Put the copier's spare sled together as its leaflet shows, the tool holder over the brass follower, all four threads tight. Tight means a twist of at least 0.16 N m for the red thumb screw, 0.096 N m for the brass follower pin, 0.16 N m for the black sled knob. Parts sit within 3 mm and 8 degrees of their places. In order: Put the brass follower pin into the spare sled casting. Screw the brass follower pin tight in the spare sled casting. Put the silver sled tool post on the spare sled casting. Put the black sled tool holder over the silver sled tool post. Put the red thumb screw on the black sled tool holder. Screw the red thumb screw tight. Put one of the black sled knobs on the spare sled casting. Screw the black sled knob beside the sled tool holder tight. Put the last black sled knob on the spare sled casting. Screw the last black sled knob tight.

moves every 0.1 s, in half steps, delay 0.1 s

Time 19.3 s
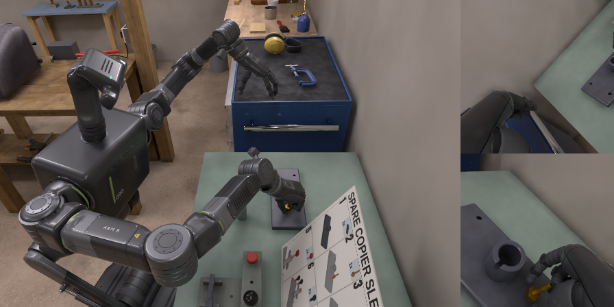C540 R531691409500600506598498521005t502534624i530562625m507545570r490542561l478541555e461641335 L512640493500600500405500530096t515512623i521394624m504394625r487393622l472396602e444637546

Rt509512498i493488496
Rt511508499i494492498
hold
Rt511508498
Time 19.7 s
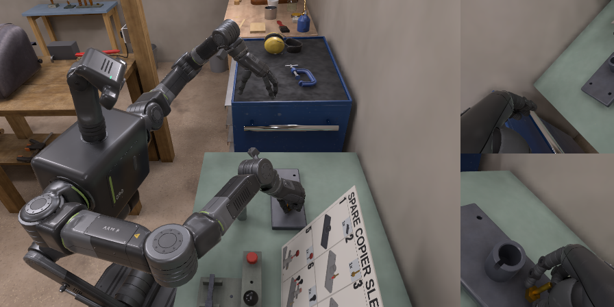C540 R531691409500600506598498521000t504537624i526558625m507545570r490542561l478541555e461641335 L512640493500600500405500530096t515512623i521394624m504394625r487393622l472396602e444637546

Rt511509497i495492496
Rt512510497i495492496
Rt512510496i494491496
Rt511512496i495490496
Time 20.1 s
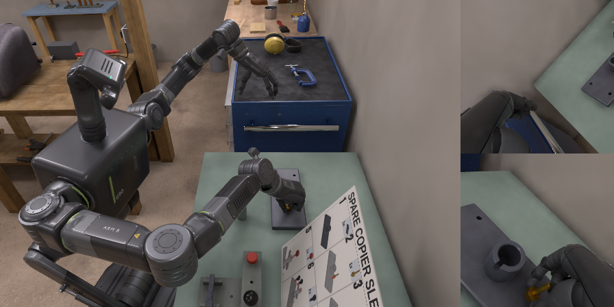C540 R532691408500600506598498521004t508533625i522560625m507545570r490542561l478541555e461641335 L512640493500600500405500530096t515512623i521394624m504394625r487393622l472396602e444637546

Rt510513495i496489496
Rt509514495
Rt504500499i498501500
Rt503498499i499504500
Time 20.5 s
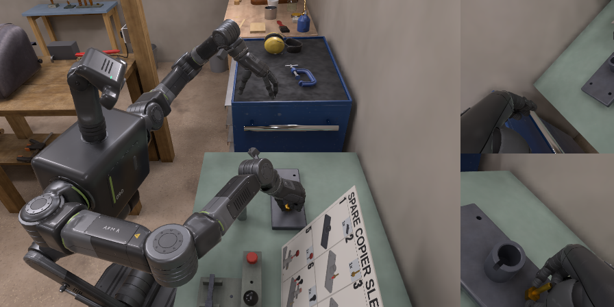C540 R532691408500600506598498521007t515531624i516562625m507545570r490542561l478541555e461641335 L512640493500600500405500530096t515512623i521394624m504394625r487393622l472396602e444637546

Rt502496500i499505500
Rt497497500i502504500
Rt491500500i508501500
Rt486504500i513496500
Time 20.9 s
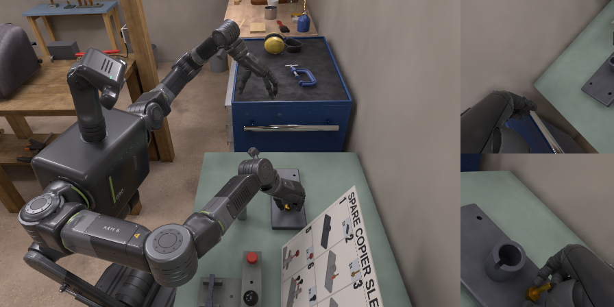C540 R531691409500600506598498521013t515528624i517567625m507545570r490542561l478541555e461641335 L512640493500600500405500530096t515512623i521394624m504394625r487393622l472396602e444637546

Rt487507500i513493500
Rt493508500i506493500
Rt502510499i499491498
Rt508512499i494488497
